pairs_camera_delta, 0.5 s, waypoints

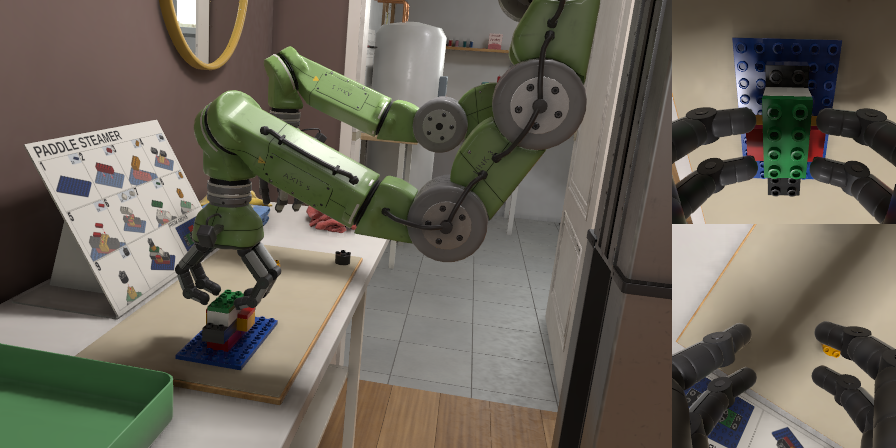R -110 -46 1270, -7 96 26, 49 26 -83, 44, tips 19 -30 147, 18 30 147, -18 29 147, -18 -30 147. L -154 114 903, -6 96 26, -97 -12 20, 36, tips 19 27 129, 18 -25 129, -18 -25 129, -18 26 129. Base. Camera 433, 6 -96 -26

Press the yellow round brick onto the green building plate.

R: position x=-1 y=+1 z=+0 rotation rx=-0.1 ry=+0.0 rz=+0.0 grip=+1 thumb thumb_x=+0 thumb_y=+0 thumb_z=+0 index index_x=+0 index_y=+1 index_z=+0 middle middle_x=+0 middle_y=+0 middle_z=+0 ring ring_x=+0 ring_y=+0 ring_z=-1 | L: position x=+1 y=+0 z=+0 rotation rx=-0.2 ry=+0.8 rz=+0.1 grip=+5 thumb thumb_x=-1 thumb_y=+2 thumb_z=+1 index index_x=+0 index_y=-2 index_z=+0 middle middle_x=+0 middle_y=-3 middle_z=+1 ring ring_x=+0 ring_y=+3 ring_z=+1 | base forward=+0 left=+0 turn_left=+0.0
